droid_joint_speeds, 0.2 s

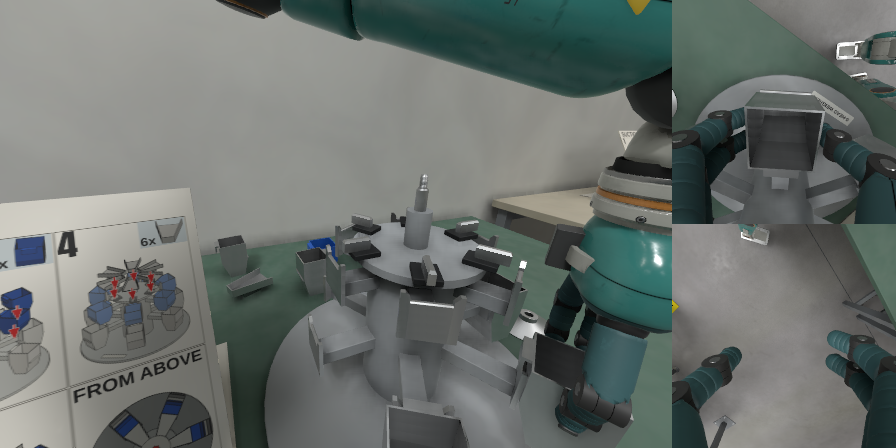R joints 77 116 -44 120 120 -99 16, 298 -409 388, -1 0 -100, 97 26 -1, 76, tips 0 -47 145, 12 46 147, -12 46 146. L joints 103 24 -93 91 -88 70 -102, 414 -55 124, 3 -1 -100, -99 17 -3, 50, tips 0 34 145, 12 -34 147, -12 -34 147. Torso joints 472. Base. Head 30 21. Camera 188 47 322, 81 47 -36, 50 -87 0

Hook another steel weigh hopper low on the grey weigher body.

[0.00, 0.00, 0.00, 0.00, 0.00, 0.00, 0.00, 0.40, 0.000, 0.000, 0.000, 0.000, 0.000, 0.000, 0.000, 0.000, 0.000, -0.06, -0.04, -0.04, -0.04, -0.06, -0.05, 0.00, 0.72, 0.000, 0.000, 0.000, 0.000, 0.000, 0.000, 0.000, 0.000, 0.000, 0.000, 0.000, 0.000, 0.00, 0.00, 0.00]
